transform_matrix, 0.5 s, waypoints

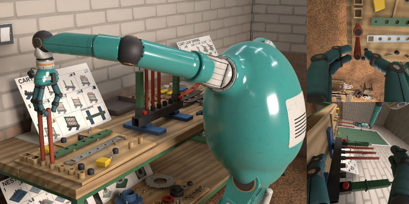R 287 -174 962, 23 95 21, -23 -16 96, 126, tips 0 -75 146, 12 74 147, -12 74 147. L 435 619 1080, 0 0 -100, 2 -100 0, 26, tips 0 22 145, 12 -21 146, -12 -21 146. Base. Camera -721 1568 1523, 58 -77 -28, -80 -60 -1
right matrix: -0.944 -0.235 0.231 0.287 0.271 -0.155 0.950 -0.174 -0.187 0.960 0.210 0.962; gripper: 0.126; thumb: 0.000 -0.075 0.146; index: 0.012 0.074 0.147; middle: -0.012 0.074 0.147
left matrix: 1.000 0.019 0.001 0.435 0.019 -1.000 -0.001 0.619 0.001 0.001 -1.000 1.080; gripper: 0.026; thumb: 0.000 0.022 0.145; index: 0.012 -0.021 0.146; middle: -0.012 -0.021 0.146
base: 0.000 0.000 0.000

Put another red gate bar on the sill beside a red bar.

right matrix: -0.944 -0.236 0.231 0.288 0.271 -0.154 0.950 -0.174 -0.189 0.959 0.209 0.962
left matrix: 1.000 0.014 0.001 0.435 0.014 -1.000 -0.003 0.620 0.001 0.003 -1.000 1.078; gripper: 0.011; thumb: 0.000 0.014 0.145; index: 0.012 -0.013 0.146; middle: -0.012 -0.011 0.147
base: -0.001 0.000 0.000
